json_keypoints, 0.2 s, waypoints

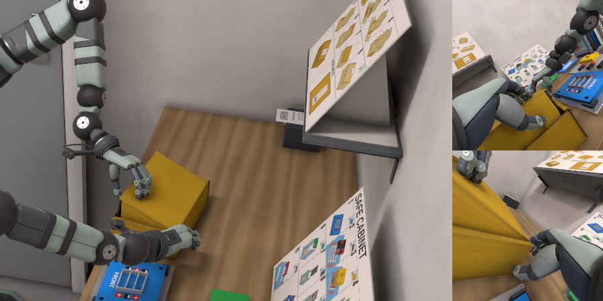R 626 -49 823, 3 50 -86, 72 59 37, 40, tips 12 13 105, 17 66 105, 3 66 105, -11 67 102. L 498 15 894, 35 -44 -83, -84 23 -48, 43, tips 14 -10 105, 18 -64 105, 4 -67 106, -11 -68 102. Base. Camera 797 -1143 1812, -7 84 -54, 98 15 10
{"right": {"points": [622.2, -109.5, 926.4, 604.7, -67.0, 811.5, 648.0, -31.8, 833.6], "thumb": [12.2, 13.0, 104.5], "index": [17.4, 65.6, 105.3], "middle": [3.3, 65.6, 105.4], "ring": [-10.8, 66.5, 102.3]}, "left": {"points": [456.2, 67.5, 992.9, 471.8, 22.2, 878.5, 524.7, 7.5, 908.6], "thumb": [13.6, -9.8, 104.7], "index": [17.7, -63.5, 105.3], "middle": [4.2, -66.7, 105.5], "ring": [-10.9, -67.7, 102.2]}, "base": [0.0, 0.0, 0.000]}

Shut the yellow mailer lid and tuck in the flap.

{"right": {"points": [622.4, -109.7, 926.4, 604.8, -67.2, 811.5, 648.2, -31.9, 833.7], "thumb": [12.3, 12.9, 104.5], "index": [18.1, 65.6, 105.1], "middle": [3.3, 65.0, 105.0], "ring": [-10.8, 66.3, 102.3]}, "left": {"points": [443.0, 68.7, 993.9, 458.4, 23.6, 879.0, 513.4, 8.3, 911.0], "thumb": [13.6, -8.2, 104.7], "index": [17.7, -65.5, 105.3], "middle": [4.2, -67.7, 105.5], "ring": [-10.9, -69.2, 102.2]}, "base": [0.2, 0.0, 0.000]}
